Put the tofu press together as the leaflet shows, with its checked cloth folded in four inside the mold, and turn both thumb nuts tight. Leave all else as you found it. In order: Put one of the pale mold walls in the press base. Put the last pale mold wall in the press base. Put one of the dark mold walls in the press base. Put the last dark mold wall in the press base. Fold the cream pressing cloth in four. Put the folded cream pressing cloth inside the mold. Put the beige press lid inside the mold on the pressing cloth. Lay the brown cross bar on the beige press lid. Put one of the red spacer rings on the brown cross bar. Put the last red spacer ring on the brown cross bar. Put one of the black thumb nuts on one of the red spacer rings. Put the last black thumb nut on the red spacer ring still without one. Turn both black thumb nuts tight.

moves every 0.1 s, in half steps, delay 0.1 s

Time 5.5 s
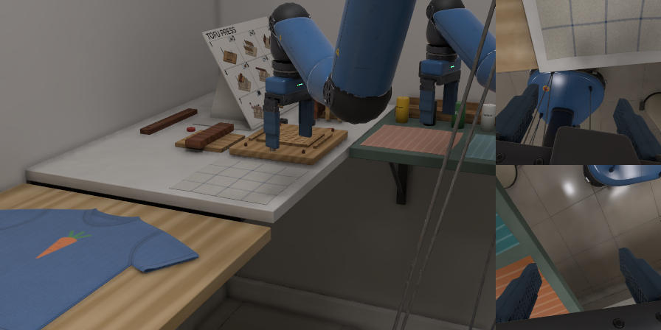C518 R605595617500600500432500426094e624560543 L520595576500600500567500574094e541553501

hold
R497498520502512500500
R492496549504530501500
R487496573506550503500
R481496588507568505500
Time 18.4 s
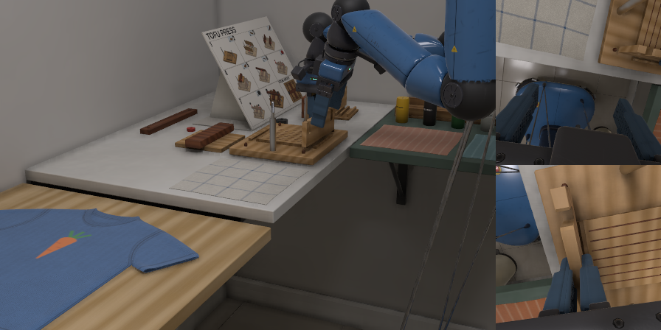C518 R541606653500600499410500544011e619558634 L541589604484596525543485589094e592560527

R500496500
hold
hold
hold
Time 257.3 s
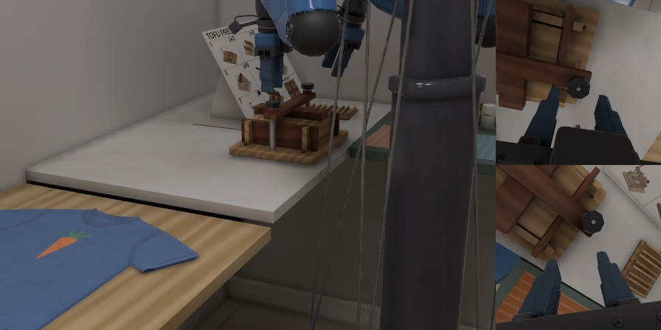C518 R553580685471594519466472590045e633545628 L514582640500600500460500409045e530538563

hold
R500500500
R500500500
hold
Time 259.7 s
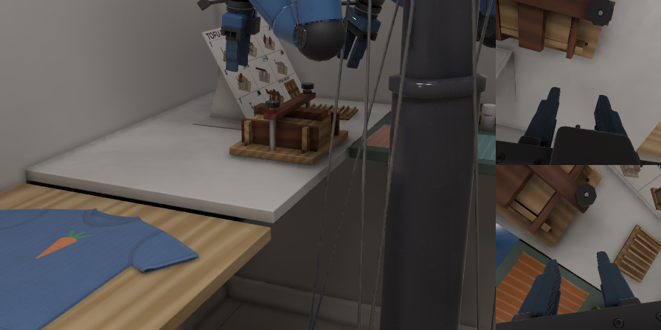C518 R564575688471594519466472590045e635545624 L493571651492599513459509409045e535543579

hold
hold
hold
hold
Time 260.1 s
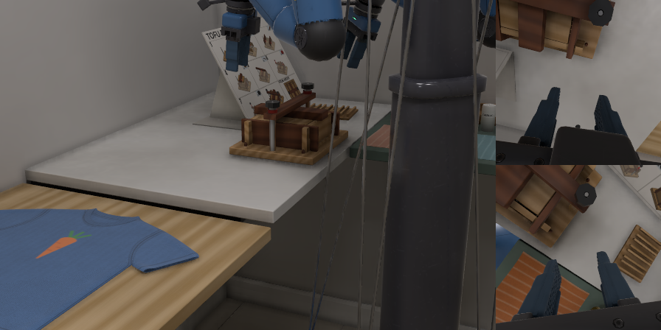C518 R564575688471594519466472590045e635545624 L493571651492599513459509409045e535543579

done
